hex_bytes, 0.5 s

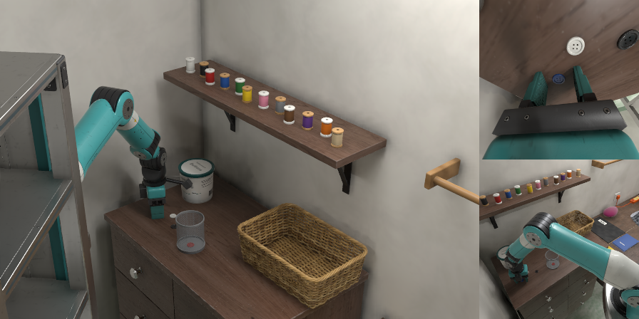R -255 1146 1758, 0 100 0, 21 0 -98, 46. Camera 1159, 0 48 88, 100 0 0

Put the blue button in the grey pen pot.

80B82576F800800800FEF
